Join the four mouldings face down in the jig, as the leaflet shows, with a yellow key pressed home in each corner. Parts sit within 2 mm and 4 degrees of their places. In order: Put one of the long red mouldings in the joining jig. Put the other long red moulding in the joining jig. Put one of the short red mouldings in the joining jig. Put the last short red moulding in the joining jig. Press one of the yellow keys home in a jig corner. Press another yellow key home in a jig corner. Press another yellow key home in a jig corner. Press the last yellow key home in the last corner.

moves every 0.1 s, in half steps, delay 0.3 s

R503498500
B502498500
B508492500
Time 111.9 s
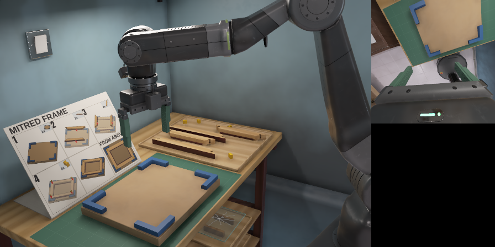C522 R474593454500600500572500570110e561513431

B517484500
B526477500
B533470500
B539464500
B543460500
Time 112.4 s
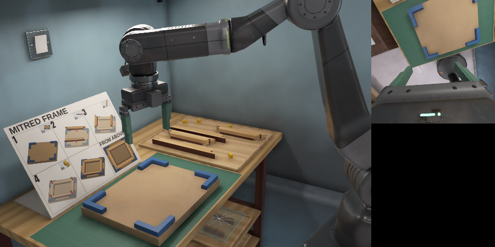C522 R474592461500600500572500570110e561512436

B546458499
B548456499
B549455500
B547457500
B544460500
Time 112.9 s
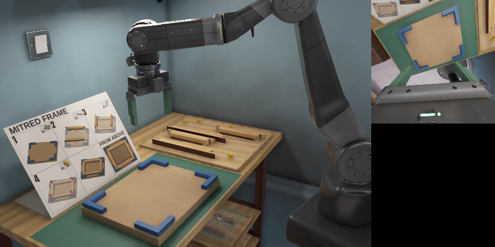C522 R473592492500600500572500570110e560512465

B539464500
B534469500
B527475499
B519482499
B510490500
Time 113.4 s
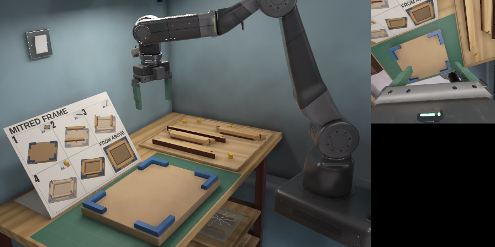C522 R472593524500600500572500570110e559513498

hold
hold
hold
hold
hold
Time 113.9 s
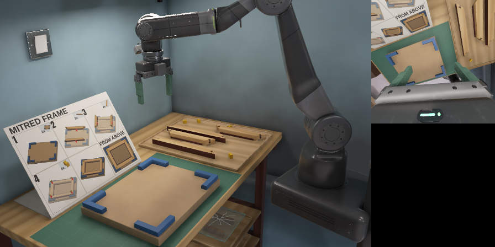C522 R472592534500600500572500570110e559512510

hold
hold
R512514514500500500460
R519532529500498500460
R531552546500494500460
R540566554500490500460
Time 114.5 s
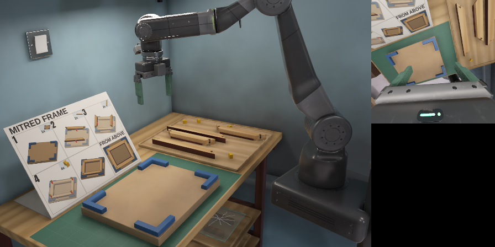C522 R472593534500600500572500570110e559513510

R545574557500490500472
R547578558500490500500
R545580560501488501500
R545578560501488501500
R548576560500488500500
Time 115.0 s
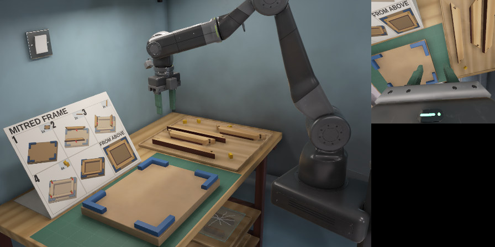C522 R481610547501600500567500574052e559513515

R550576561500488500500
R551576562500490500500
R550574561501490501500
R541576553501490501500
R531576540500492500500
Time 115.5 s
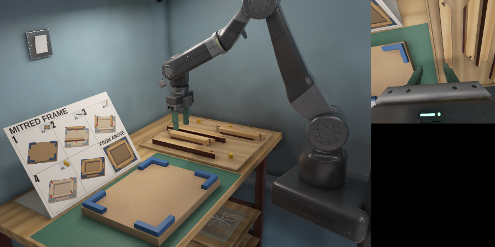C522 R493632564500600500558500582052e555516524

R519564524
R510548510503498500500
R504524501
hold
hold
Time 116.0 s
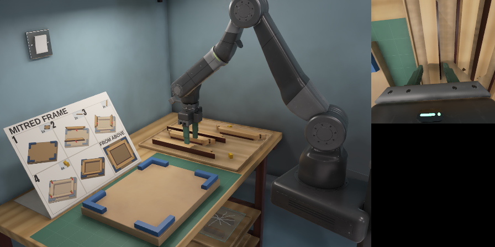C522 R501651575500600499552501585052e548523535

hold
hold
R503498500
R503496500
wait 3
R501512501
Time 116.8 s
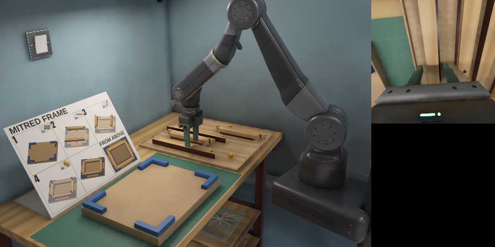C522 R501653576500600500552500585052e546524535

R501526501
R500528500
R501522499
R503512497
R503504500
hold
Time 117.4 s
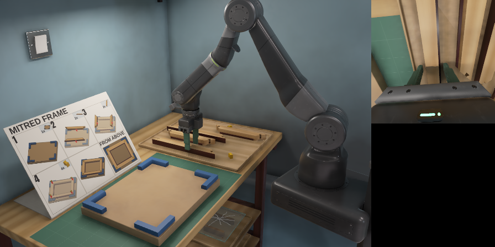C522 R501657576500600500552500585052e544527536

R503498500499500501460
R501498499499500501460
R501498499500500500460
hold
R501498499500500500460
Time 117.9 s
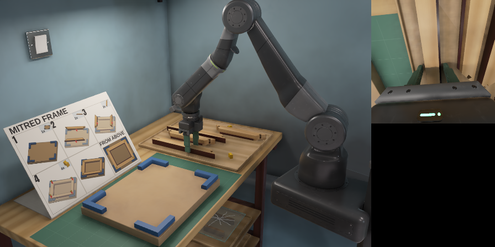C522 R501659576500600500552500585052e543528537

hold
hold
R503500500
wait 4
R503484500
R503468500
R501452499
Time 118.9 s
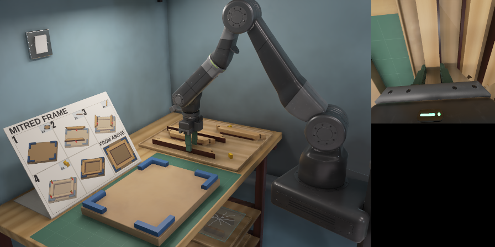C522 R501659576500600500552500585033e543528537

R500444497
R499446499
R501456499
R503474500
hold
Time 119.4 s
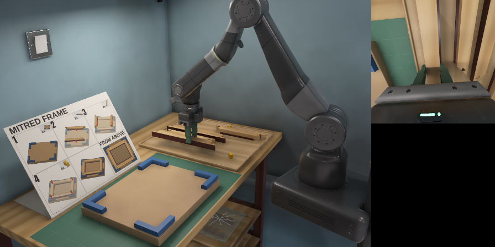C522 R501649575500600500552500585033e548523535

hold
hold
R492498479500504500500
R480496454500510500500
R469498429500524500500
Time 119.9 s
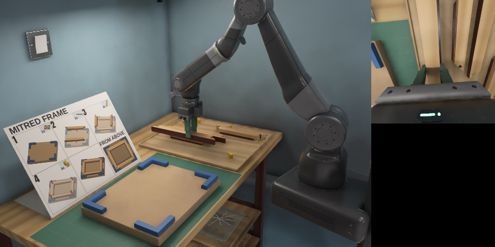C522 R501644576500600500552500585033e551521533

R458500413500538500500
R451502406500548500500
R447500408499554501500
R446498412500556503500
R444496414500556503500
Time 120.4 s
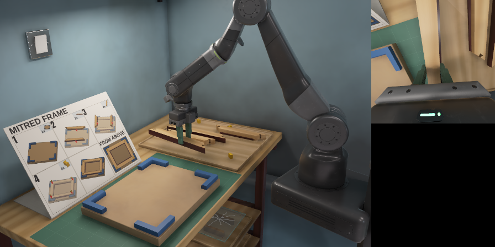C522 R493645559501600500570499572033e549520526

R441496414499556501500
R441496417499556501500
R439496419500556500500
R436494422500556500500
R432496427499556501500
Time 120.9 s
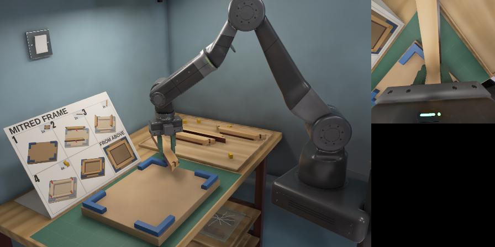C522 R477645535500600500596500527033e542523513

R428496428499556501500
R425494428499556501500
R425494431501554501500
R433498439501542501500
R446506449499528501500
